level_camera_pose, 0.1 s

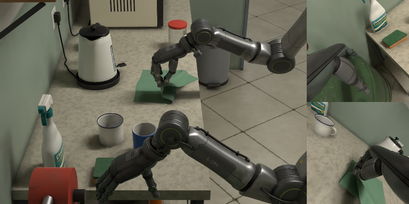R 16 953 1658, -15 99 1, -99 -15 2, 0, tips 18 49 148, 25 61 150, 4 55 148, -15 57 145, -33 60 130. L -77 920 1015, 0 100 0, 100 0 -2, 114, tips 18 13 147, 25 -124 148, 5 -124 149, -15 -125 145, -33 -123 122. Camera 1932, -1 53 85, 100 2 0
R504738664485599501401485502000t500500500i500500500m500500500r500500500l500500500 L481730504500600500600500498114t500500500i500500500m500500500r500500500l500500500

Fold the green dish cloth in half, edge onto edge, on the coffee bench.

R502739664488599500401488501001t505535482i498478490m502492495r500501500
